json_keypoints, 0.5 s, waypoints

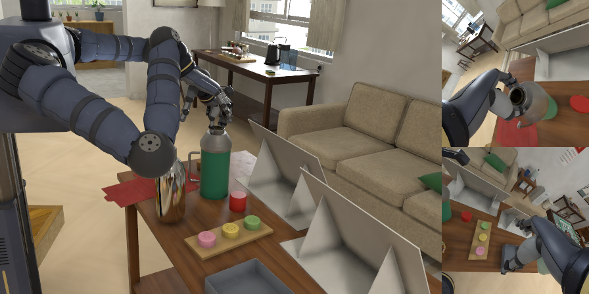R 468 -148 428, 0 0 -100, 100 0 0, 96, tips 15 -12 123, 21 106 124, 4 106 125, -13 107 122, -28 104 102. L 576 199 271, 0 0 -100, -65 -76 0, 47, tips 14 -14 124, 25 -76 125, 6 -76 125, -10 -40 60, -21 -40 54. Camera 297 -1121 749, 20 90 -38, 98 -20 5
{"right": {"points": [468.3, -147.5, 547.5, 410.3, -147.7, 427.6, 526.3, -147.6, 427.5], "thumb": [15.0, -11.9, 123.1], "index": [21.1, 105.6, 124.2], "middle": [4.0, 106.2, 125.3], "ring": [-12.5, 106.7, 121.6], "little": [-28.1, 104.3, 102.2]}, "left": {"points": [575.6, 199.2, 390.7, 554.2, 173.6, 270.8, 597.1, 224.5, 270.7], "thumb": [14.3, -14.1, 124.4], "index": [24.7, -75.9, 125.5], "middle": [6.0, -75.6, 125.2], "ring": [-9.6, -39.8, 59.8], "little": [-21.2, -39.7, 54.0]}}

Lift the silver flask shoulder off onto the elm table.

{"right": {"points": [468.2, -147.5, 548.2, 410.1, -147.6, 428.2, 526.1, -147.6, 428.2]}, "left": {"points": [575.8, 198.8, 405.2, 559.4, 178.3, 285.3, 592.3, 218.5, 285.1], "thumb": [17.1, -37.9, 120.0], "index": [22.0, -61.5, 122.5], "middle": [5.7, -62.8, 122.0], "ring": [-9.6, -40.8, 57.3], "little": [-21.3, -40.9, 51.6]}}
